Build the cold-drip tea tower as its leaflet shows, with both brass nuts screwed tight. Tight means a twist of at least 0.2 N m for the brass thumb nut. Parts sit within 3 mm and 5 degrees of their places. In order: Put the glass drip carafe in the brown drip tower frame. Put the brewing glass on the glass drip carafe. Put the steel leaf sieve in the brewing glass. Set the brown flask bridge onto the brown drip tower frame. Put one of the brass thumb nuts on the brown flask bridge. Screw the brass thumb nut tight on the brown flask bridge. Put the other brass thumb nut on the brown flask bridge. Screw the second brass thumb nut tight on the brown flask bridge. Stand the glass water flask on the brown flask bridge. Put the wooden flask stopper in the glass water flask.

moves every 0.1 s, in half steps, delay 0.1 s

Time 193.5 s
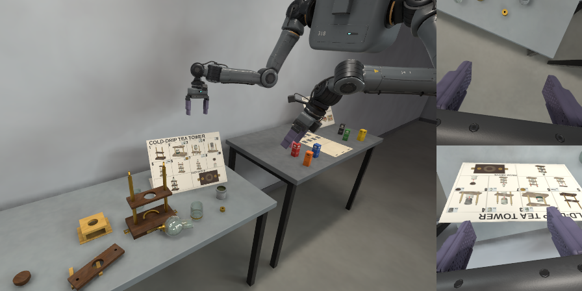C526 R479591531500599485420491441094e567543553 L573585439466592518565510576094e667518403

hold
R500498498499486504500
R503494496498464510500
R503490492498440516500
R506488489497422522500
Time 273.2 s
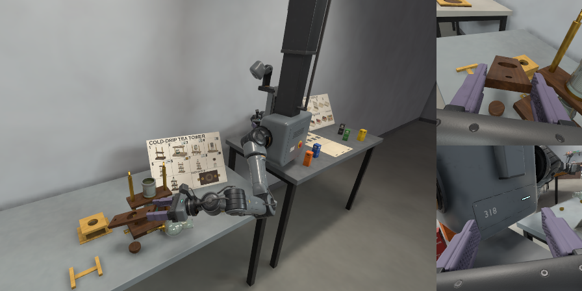C526 R585634614504490401400496496081e670635682 L450639402402521504504500600057e560665444

hold
hold
R500496500 L500496500
R500490500e500490500 L500490500e498492499
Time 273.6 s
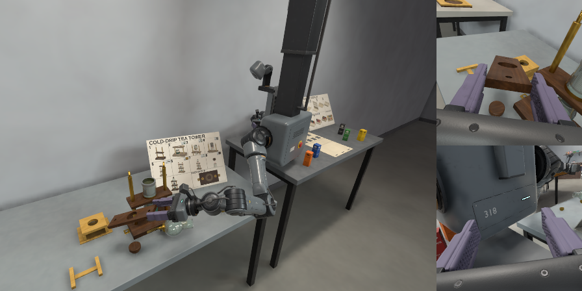C526 R585634614504490401400496496081e670635682 L450639402402521504504500600057e560665444

R500484500e500482500 L500484500e498484501
R500478500e500476500 L498478499e500476500
R500474500e500470500 L498472499e500472500
R500466500e500464500 L500466500e500466500
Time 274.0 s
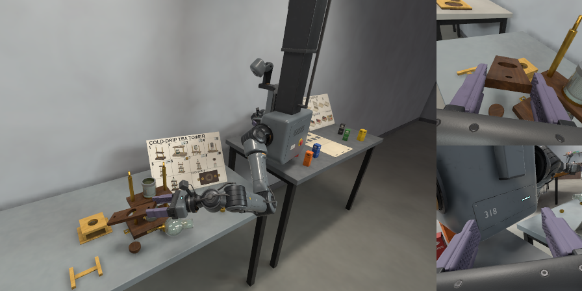C526 R585629614504490401400496496081e670630682 L450634402402521504504500600057e560660444

R500460500e500462500 L500460500e500462500
R500456500e500462500 L500456500e501458498
R500450500e502460499 L500450500e499456498
R501452498e500460500 L500452500e499456498
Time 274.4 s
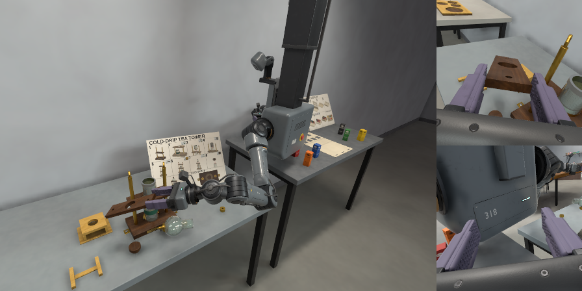C526 R585621614504490401400496496081e670624682 L450626402402521504504500600057e560653444

R501458498e500458500 L500456500e500458500
R500458500e500458500 L500458500e500458500
R499458502e500458500 L500458500e500460500
R500460500e500460500 L500460500e500460500
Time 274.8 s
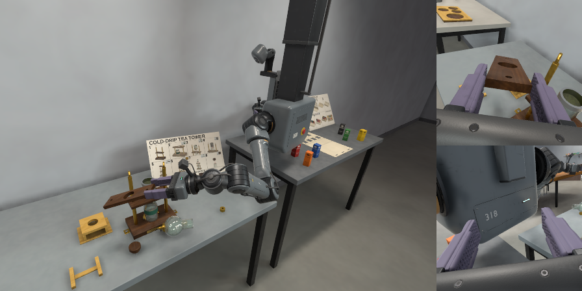C526 R585609614504490401400496496081e671612682 L450614402402521504504500600057e560641443

R498460499e500460500 L500458500e500460500
R498462499e500460500 L500460500e500462500
R500464500e500464500 L500464500e499464502
R500460500e500462500 L500460500e499462502
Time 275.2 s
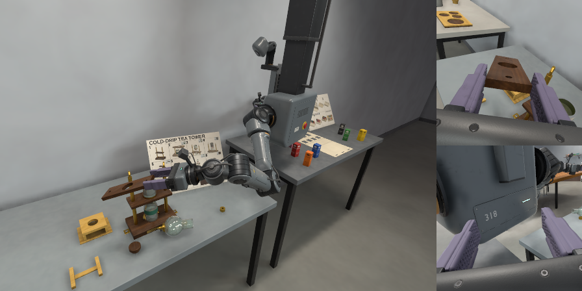C526 R585601614504490401400496496081e670603682 L450606402402521504504500600057e560632443

R500460500e500458500 L500460500e500460500
R500462500e500460500 L500462500e500462500
R500464500e500462500 L500462500e499462502
R500460500e500460500 L500458500e500460500
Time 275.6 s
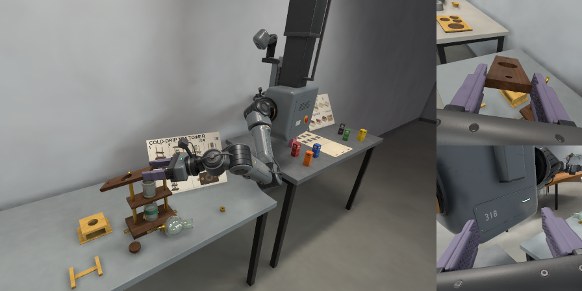C526 R585593614504490401400496496081e670596682 L450598402402521504504500600057e560625443

R500458500e500458500 L500458500e500460500
R500460500e500460500 L500460500e500460500
R500462500e500460500 L500462500e499462502
R500458500e500460500 L500458500e498460499
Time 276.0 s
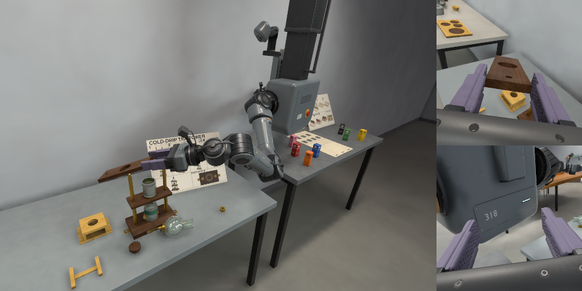C526 R585583614504490401400496496081e670585682 L450588402402521504504500600057e560614443

R500458500e500460500 L500458500e498460499
R500462500e500460500 L500460500e500460500
R500462500e500460500 L500462500e500460500
R500458500e500460500 L500458500e500460500
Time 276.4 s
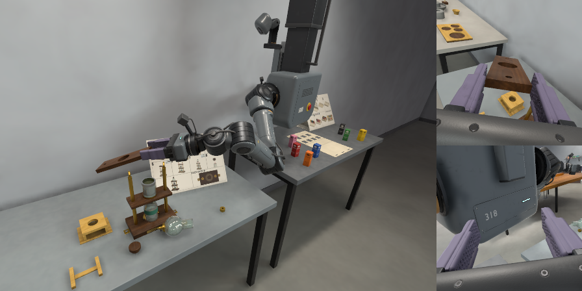C526 R585574614504490401400496496081e670576682 L450579402402521504504500600057e560605443

R500460500e500460500 L500460500e500460500
R500460500e500460500 L498458499e500460500
R500462500e500460500 L500460500e500460500
R500460500e500460500 L500460500e500460500
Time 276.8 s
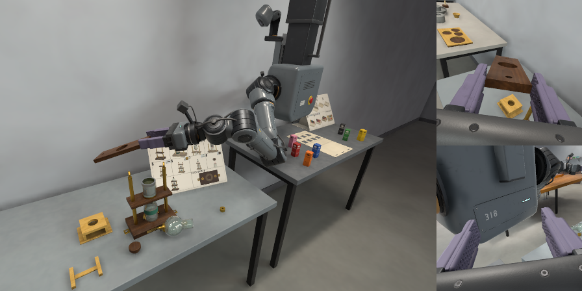C526 R585565614504490401400496496081e670567682 L450570402402521504504500600057e560596443

R500458500e500460500 L500460500e500460500
R500460500e500460500 L500460500e498460499
R500462500e500460500 L500460500e499462502
R500460500e500458500 L500458500e500460500
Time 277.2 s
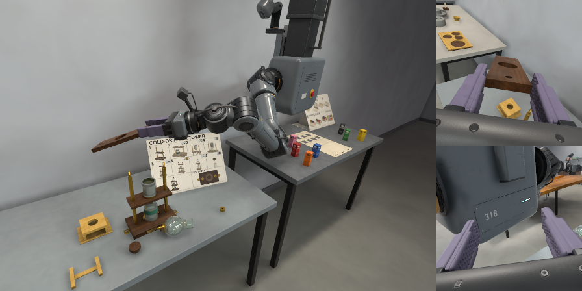C526 R585556614504490401400496496081e670558682 L450561402402521504504500600057e560587443

R500458500e500458500 L500458500e500460500
R500460500e500460500 L500460500e500460500
R500460500e500460500 L500460500e500460500
R498460499e500460500 L500460500e500460500
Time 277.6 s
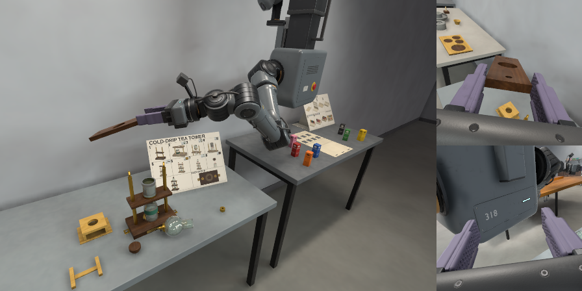C526 R585547614504490401400496496081e670549682 L450552402402521504504500600057e560578443

R500462500e500460500 L500460500e498462499
R500462500e500462500 L500462500e498462499
R500464500e500462500 L500464500e499464502
R500470500e498462501 L500470500e501466504
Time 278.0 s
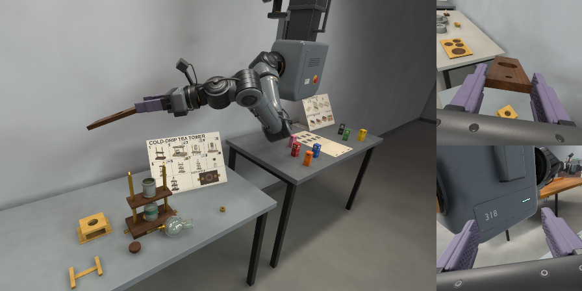C526 R585538614504490401400496496081e670540682 L450543402402521504504500600057e560569443

R500478500e498468501 L500478500e501472504
R500484500e500478500 L500484500e499482502
R500490500e500490500 L501490498e500490500
hold
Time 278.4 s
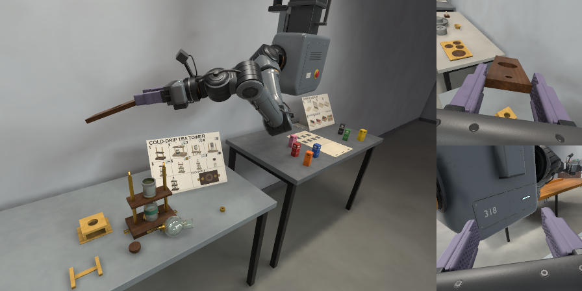C526 R585535614504490401400496496081e670535682 L450540402402521504504500600057e560565444

hold
L500498500
B495501501
B482503504
